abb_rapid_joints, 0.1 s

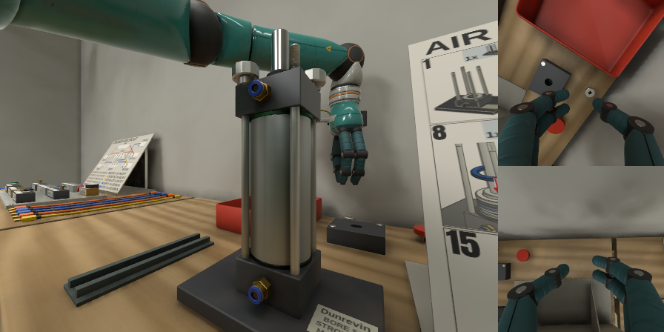R joints 122 76 -56 90 -88 105 -47, 574 -278 265, 34 0 -94, 1 -100 1, 33, tips 0 -26 145, 12 24 146, -12 24 146. L joints 133 48 -96 68 -66 87 73, 608 112 108, 0 0 -100, 89 46 0, 33, tips 0 25 146, 12 -25 146, -12 -24 147. Torso joints 381. Base. Head 34 0. Camera 169 51 128, 82 57 0, 57 -82 0
T_ROB_R: MoveAbsJ [122.3,76.2,-56.3,90.2,-87.7,104.7,-47.3], vmax, fine, tool0;
T_ROB_R: g_MoveTo 32.7;
T_ROB_R: Set_thumb [0.0,-25.7,145.4];
T_ROB_R: Set_index [11.5,24.2,146.5];
T_ROB_R: Set_middle [-11.5,24.1,146.4];
T_ROB_L: MoveAbsJ [132.9,47.7,-96.3,68.5,-66.1,86.9,73.2], vmax, fine, tool0;
T_ROB_L: g_MoveTo 32.7;
T_ROB_L: Set_thumb [0.0,25.5,145.7];
T_ROB_L: Set_index [11.5,-24.5,146.4];
T_ROB_L: Set_middle [-11.5,-24.0,146.7];
Set_torso [381.4];
Set_base [0.0,0.0,0.0];
Set_head [34.4,0.0];

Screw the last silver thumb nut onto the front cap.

T_ROB_R: g_MoveTo 32.9;
T_ROB_R: Set_thumb [0.0,-25.8,145.0];
T_ROB_R: Set_index [11.5,24.4,146.3];
T_ROB_R: Set_middle [-11.5,24.5,146.5];
T_ROB_L: MoveAbsJ [131.0,44.5,-97.9,63.7,-66.1,84.9,84.3], vmax, fine, tool0;
T_ROB_L: Set_thumb [0.0,25.4,145.0];
T_ROB_L: Set_index [11.5,-24.9,146.5];
T_ROB_L: Set_middle [-11.5,-24.8,146.4];
Set_base [0.2,-0.2,0.0];
